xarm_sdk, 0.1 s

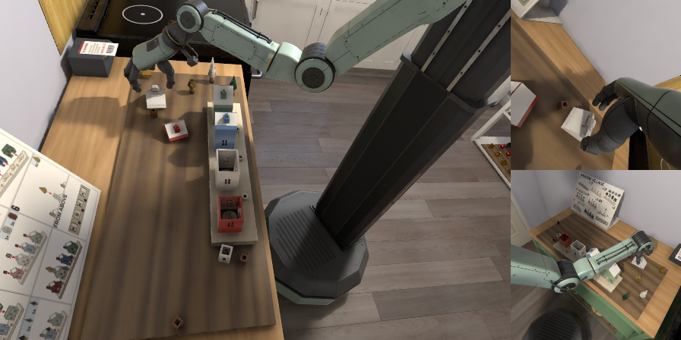R 575 -466 85, -7 -20 -98, 96 -29 -1, 74, tips 19 10 149, 31 102 150, 9 103 150, -13 48 79. Base. Camera 765 324 695, -41 -47 -78, -86 49 15
arm.set_servo_cartesian([574.7, -466.5, 84.7, -179.6, 11.9, 73.3])
arm.set_gripper_position(545)
arm.move_thumb(19.1, 9.6, 148.9)
arm.move_index(31.0, 102.5, 150.2)
arm.move_middle(8.7, 102.8, 150.2)
arm.move_ring(-13.3, 48.4, 79.4)
base.move(0.0, 0.0, 0.0)

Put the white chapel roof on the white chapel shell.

arm.set_servo_cartesian([573.7, -466.7, 58.9, -180.1, 12.1, 73.3])
arm.move_thumb(19.0, 9.8, 148.8)
arm.move_index(30.9, 102.2, 150.2)
arm.move_middle(8.6, 102.9, 150.3)
arm.move_ring(-13.2, 48.4, 79.5)
